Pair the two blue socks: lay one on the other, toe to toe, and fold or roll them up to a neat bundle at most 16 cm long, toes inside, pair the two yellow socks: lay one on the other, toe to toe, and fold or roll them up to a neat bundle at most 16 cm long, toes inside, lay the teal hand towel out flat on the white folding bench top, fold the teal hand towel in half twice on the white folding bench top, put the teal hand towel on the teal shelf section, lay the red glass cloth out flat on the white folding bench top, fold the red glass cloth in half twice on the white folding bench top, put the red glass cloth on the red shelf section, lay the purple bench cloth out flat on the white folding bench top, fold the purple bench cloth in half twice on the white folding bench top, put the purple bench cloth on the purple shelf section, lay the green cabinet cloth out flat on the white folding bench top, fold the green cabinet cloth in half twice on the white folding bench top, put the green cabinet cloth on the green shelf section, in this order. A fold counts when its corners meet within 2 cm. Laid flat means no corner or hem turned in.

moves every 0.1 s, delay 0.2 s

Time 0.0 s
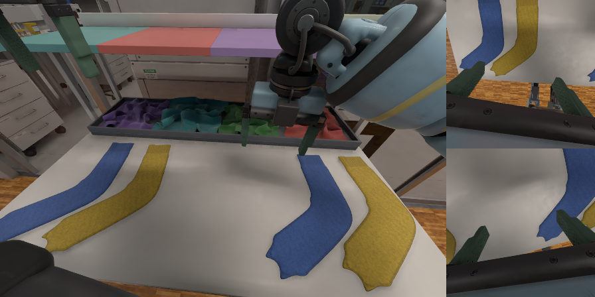C544 R527560313500600500597500476110e587536275 L434522319500600499597500475110e384486263 E514543

hold
E498510
E492535
E485563
E481582
E482577
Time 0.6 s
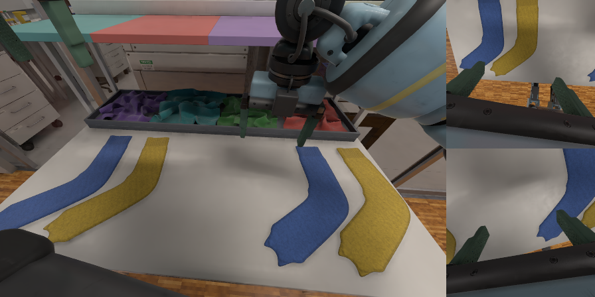C548 R526558314500600500597500477110e586534277 L433521318500600499597500477110e384485262 E513548

E488552
hold
hold
hold
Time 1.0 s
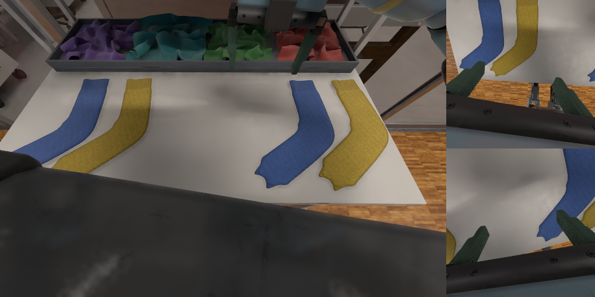C565 R520553320500600500599500484110e583529288 L427515318500600499599500484110e382479258 E509565

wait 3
E502499
E519488
E548468
E581446
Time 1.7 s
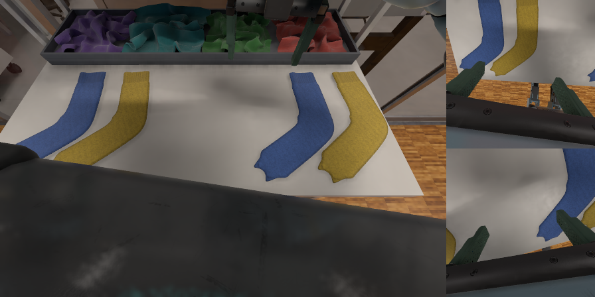C566 R520553321500600500599500485110e583528288 L427515318500600499599500484110e382479258 E509566

E604431
E608429
E591440
E557462
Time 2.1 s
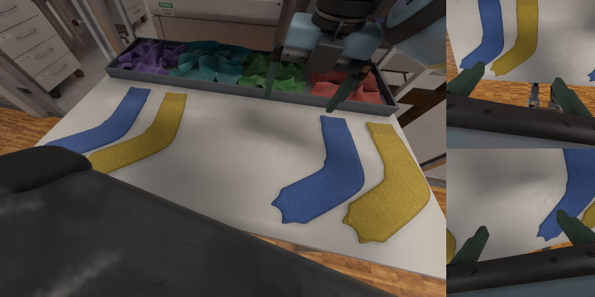C556 R542556309500600500591500458110e594531261 L452518332500600499591500458110e393482286 E524555

hold
hold
hold
hold
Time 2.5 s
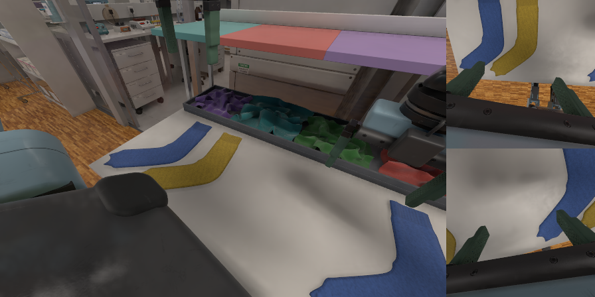C544 R564560290500600500574500432110e599536228 L486522339500600499573500432110e415486314 E542543

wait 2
E498498
E482484
E452460
E419432
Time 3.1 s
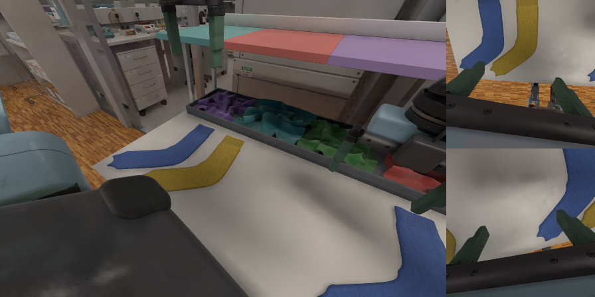C543 R565560289500600500573500432110e599536227 L486523339500600499573500432110e415487314 E543543

E396413
E393410
E410425
E443452
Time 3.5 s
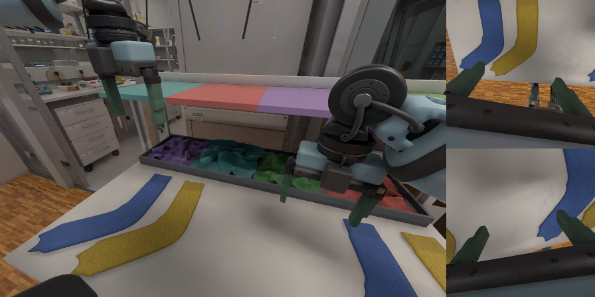C527 R541567305500600500592500460110e594542258 L450529326500600499591500460110e392493279 E523527

hold
hold
hold
hold
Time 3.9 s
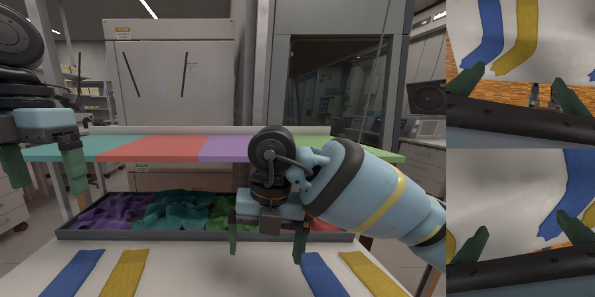C515 R520572312500600500599500484110e583547280 L427534310500600499599500484110e382498250 E509515

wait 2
B500500501
B497496511
B493489528
B489484543
B487482548
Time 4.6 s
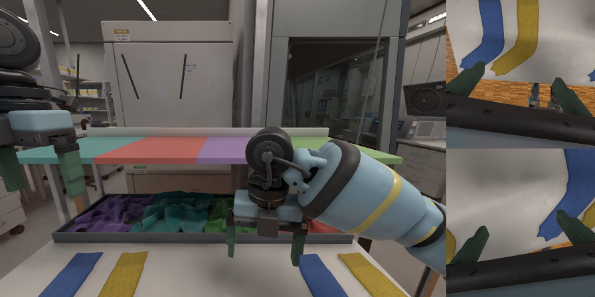C515 R520572312500600500599500485110e583547280 L427535310500600499599500484110e382498249 E509514

B489485541
B494491524
hold
hold
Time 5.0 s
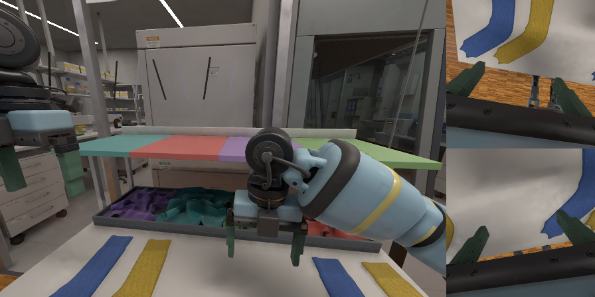C515 R519572313500600500599500485110e582548281 L427534310500600500599500484110e381498250 E509514

hold
hold
hold
hold
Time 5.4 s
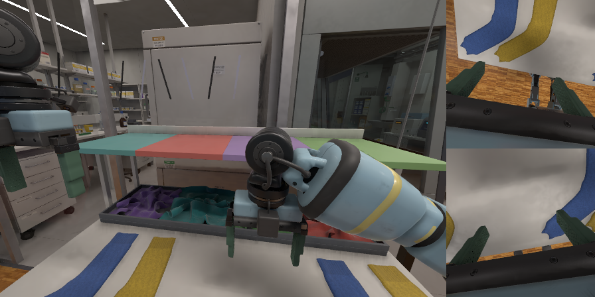C515 R520572312500600500599500485110e583547280 L427534310500600499599500484110e382498249 E509514

hold
E498503
E488521
E471551
E452585
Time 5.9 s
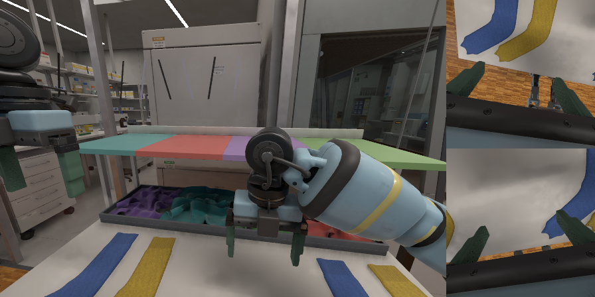C515 R519572312500600500599500485110e583547280 L426534310500600499599500484110e382498249 E509514

E437609
E432618
E439606
E455579
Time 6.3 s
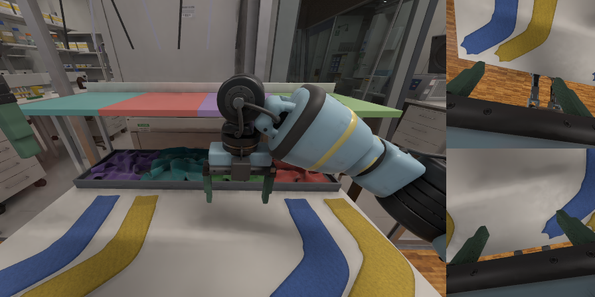C532 R505565315500600500600500501110e572540294 L414527297500600499600500501110e379491230 E499531

hold
hold
hold
hold
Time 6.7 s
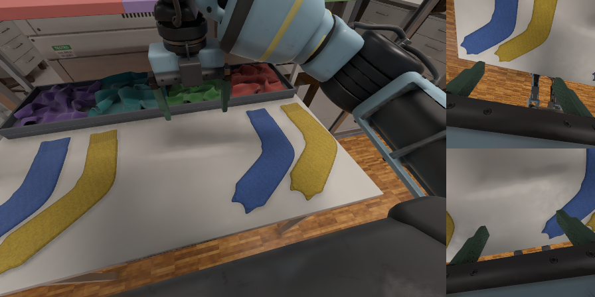C554 R485557318500600500597500523110e556532312 L400519281500600499597500523110e381483208 E486553

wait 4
R499500499
R498500498499501502500
R497500496497501503500e504500500
R495501494496501504500e505499500
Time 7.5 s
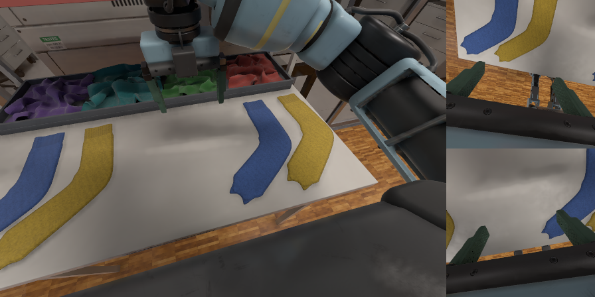C555 R484556318500600500597500524110e555532313 L400519280500600499597500524110e382482207 E486554

R493501492495502505500e505500501
R492501490493503507500e506502501 Le501503501
R491498488492503508500e506501501
R490495485491504509500e508498500
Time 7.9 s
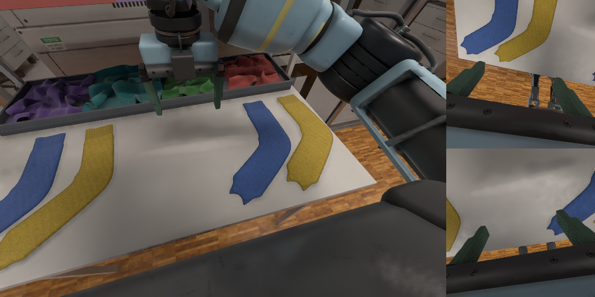C555 R482556316494600495597507522110e556531313 L400519280500600499597500524110e382483207 E486554

R489497483489505509500e508502501
R487493482487506511500e510501501
R487493481485507511500e510502501
R487486480484508512500e512499500
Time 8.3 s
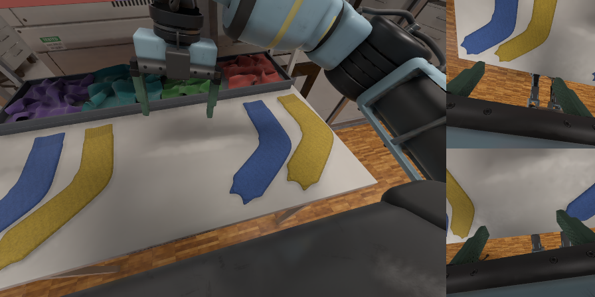C555 R478555309480596482596522514110e559531314 L400518280500600500597500524110e382482207 E486554

R487485479482509511500e512501500
R486481479479510512500e514501500
R486478480477511511500e514502500
R487472482475512511500e515502500
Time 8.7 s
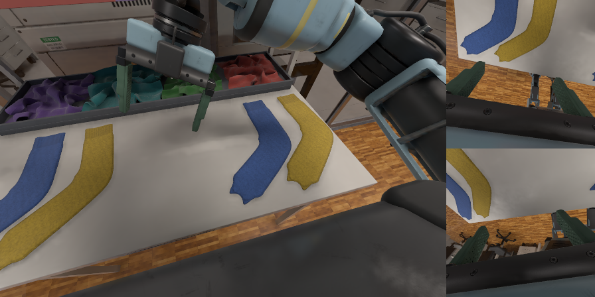C555 R472551301462585464592539495110e564532314 L400519280500600500597500524110e382483207 E486554

R488467484473513511500e515503500
R489463488471515510500e517502499
R490459493470516509500e518501498
R492458499467516509500e519502498
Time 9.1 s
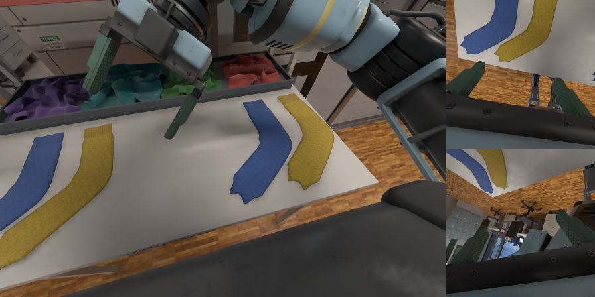C555 R466538293441560446581546463110e570532314 L400518280500600499597500524110e382482207 E486554

R494458506465516508500e518503498
R495457514463517507500e517503498
R497458520462518506500e518503497
R500462528460518504500e518504497
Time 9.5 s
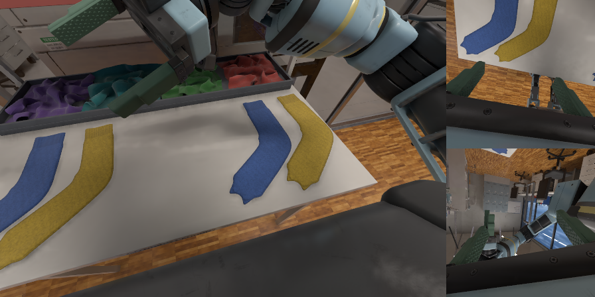C555 R462521292422524442562528427110e578533313 L400519280500600499597500524110e381483207 E486554

R504465536458518504500e519502496
R506474543457518503500e520503495
R509479547457518502500e518501495
R512490550456518502500e517502495
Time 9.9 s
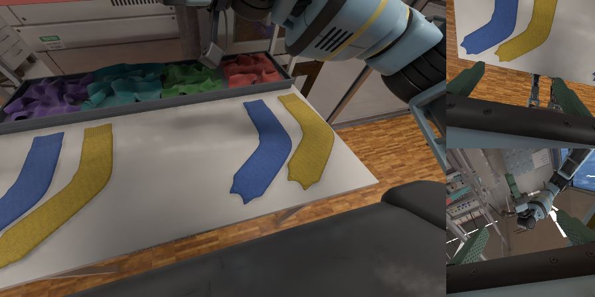C555 R462503303408488463539481410110e585533311 L400518279500600499597500524110e382482207 E486554

R515498552455518501500
R518502550457518501500
R520509547458518500500
R522515543460518500500
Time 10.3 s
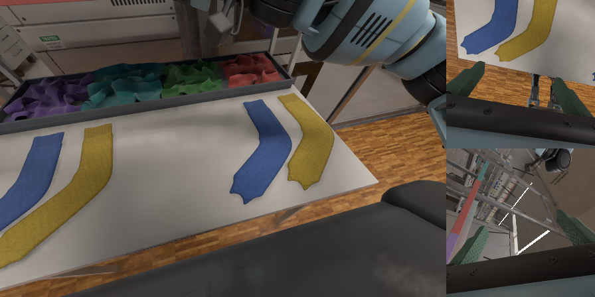C555 R467498324403474502518427434110e593533309 L400518280500600499597500524110e382482207 E486554

R526522538460518499500e515497493
R528530532461518498500e515498493
R529536524462517496500e514497493
R531542517463517495500 Le500503501
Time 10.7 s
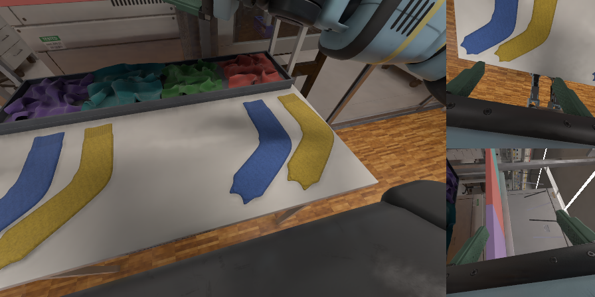C555 R477505343409487540507401485110e600532306 L400519280500600499597500524110e382483207 E486554

R533543509464517494500
R534545502466516493500
R535542494468516492500
R536544488469515491500
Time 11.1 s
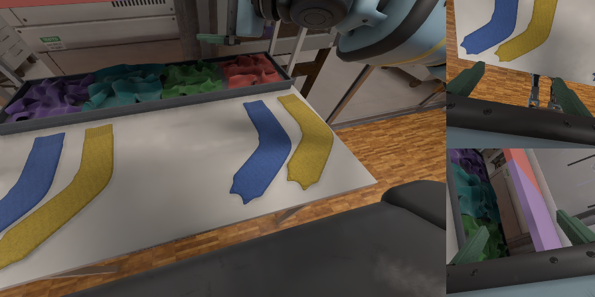C555 R491522351423522560504408539110e606531303 L400519280501600499597500524110e381483207 E486554

R536541482471514490500
R536538477472514489500
R536534473473513489500
R536530471476512488500
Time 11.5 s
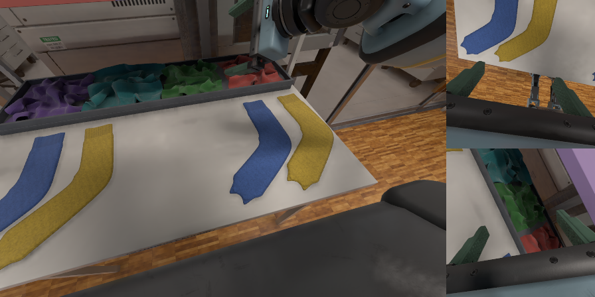C555 R506540346441558557508434575110e611530300 L400519280500600499597500524110e382483207 E486554

R535525470478510488500
R533521470480509488500
R532517469482508488500
R530513471484507488500
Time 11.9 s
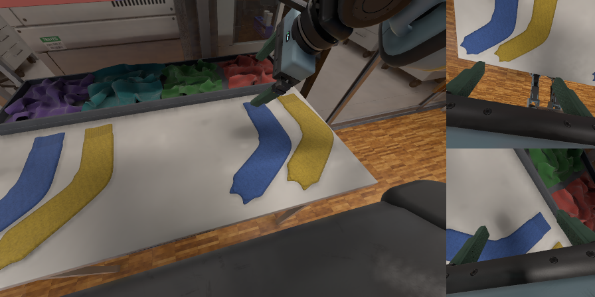C555 R522553334462584539515464592110e615529297 L400519280500600499597500524110e381483207 E486554

R528510472485506489500
R525507474487505490500
R523505478489504491500
R520503481491504491500
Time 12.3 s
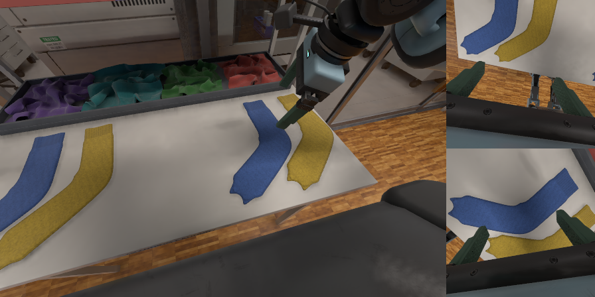C555 R535560321481596520521484596110e618528294 L400519280500600499597500524110e381483207 E486554

R517502483492503492500
R514501486493502494500
R512501489495501495500
R509500492496501496500
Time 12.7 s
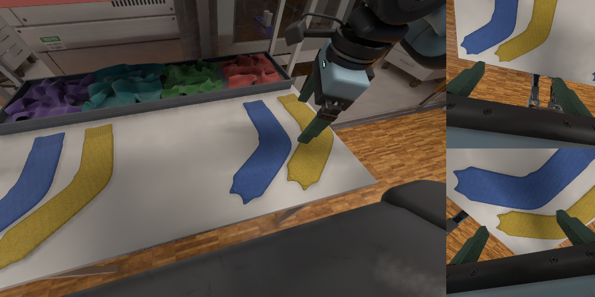C555 R544561312494600506526495597110e620528293 L400519280500600499597500524110e382483207 E486554

R505500495
R502500498499501499500
R501500499
hold
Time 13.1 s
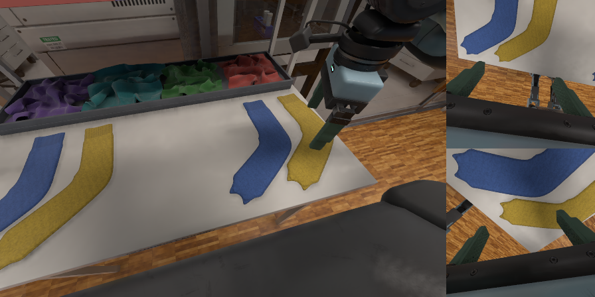C555 R548561308499600501527500596110e621528292 L400519280500600499597500524110e382483207 E486554

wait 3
L499500499
L497500497501499500500
L495499495501497499500
L493499494501496499500
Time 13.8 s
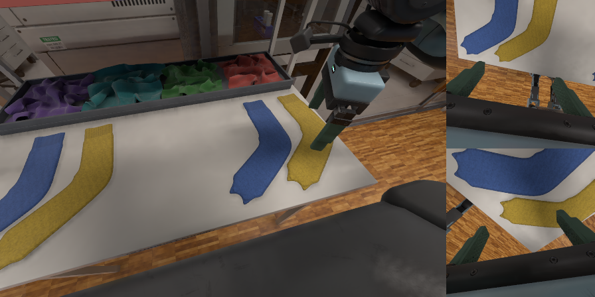C555 R548561308500600500528500596110e621528292 L400519280500600499597500524110e381483207 E486554

L491499492501496499500e497503489
L490499490502495499500e497504485
L489500488503494499500e495506483
L487501486503493498500e493508482
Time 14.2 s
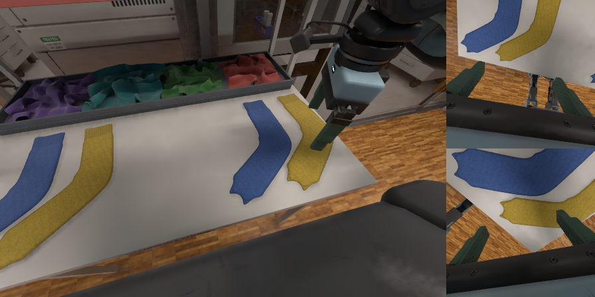C555 R548561308500600500528500596110e621528292 L397518277502600501596498529110e380484203 E486554

L487501486502493497500e493510482
L487502485502493497500e492512481
L487504484503492497500e491515479
L487505483503492496500e491517479
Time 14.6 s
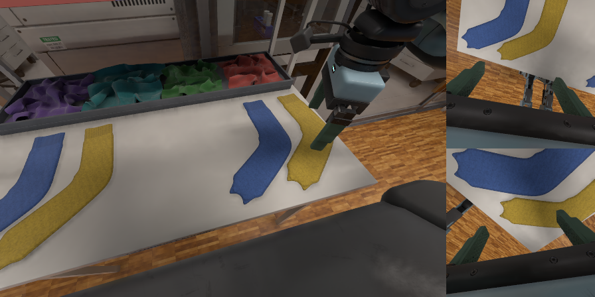C555 R548561308500600500528500596110e621528292 L391518271504600506592494538110e377487195 E486554

L488507483503492495500e491520479
L489509484503492495500e490522480
L492511486503493495500e490524482
L494512488503493494500e490527484
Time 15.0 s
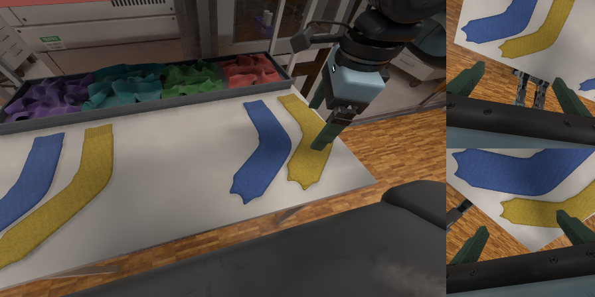C555 R548561308500600500527500596110e621528292 L386520264510599511587486548110e373495186 E486554

L496514489503494493500e490529487
L499515491503495493500e490531489
L503516494503496493500e490532493
L506516498503497492500e490532498
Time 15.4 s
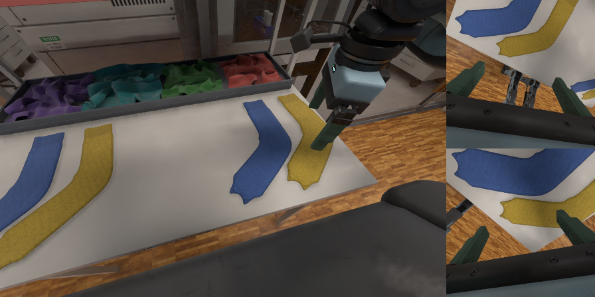C555 R548561308500600500528500596110e621528292 L383526258517597517579476556110e369507179 E486554

L509515501503499492500e490532502
L513515503502500493500e491532507
L517514505502501494500e492530512
L520512508502502494500e492530517
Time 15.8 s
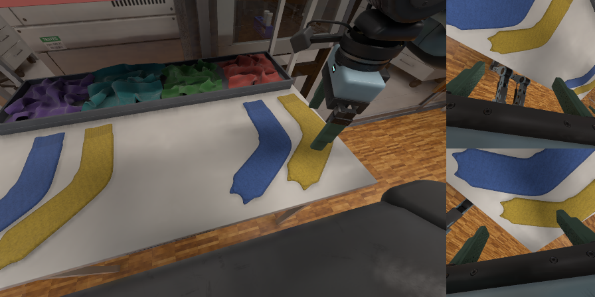C555 R548561308500600500528500596110e621528292 L385533257527593523573464558110e364521178 E486554

L523510512502503494500e492529523
L526511517501503493500
L530511523499502492500e494526539
L534512529497501491500e498520544
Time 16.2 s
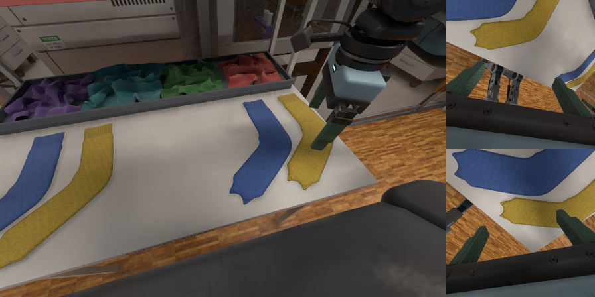C555 R548561308500600500528500596110e621528292 L394538261536590525571456555110e361534185 E486554

L537510531495500491500e501517549
L540509531493501491500e504514552
L542506530492502494500e507507552
L545504527492502496500e511502552
